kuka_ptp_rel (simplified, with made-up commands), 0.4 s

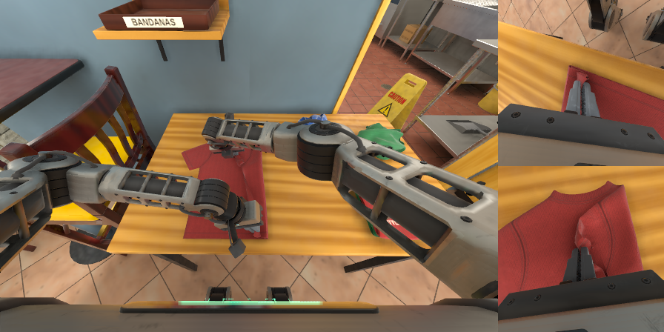R joints 70 -14 -100 41 -128 70 -112, 565 58 29, 43 -17 -89, -4 -98 17, 3. L joints 60 31 -100 120 -128 58 -85, 271 -15 28, 0 -42 -91, 0 91 -42, 4. Torso joints 450. Base. Head 0 52. Camera 115 0 516, 62 0 -79, 0 -100 0

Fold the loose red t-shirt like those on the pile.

R: PTP_REL {A1 -0.24, A2 -1.66, A3 0.06, A4 -2.44, A5 0.20, A6 -0.37, A7 -0.72}
R: GRIP(5.4)
L: GRIP(6.1)
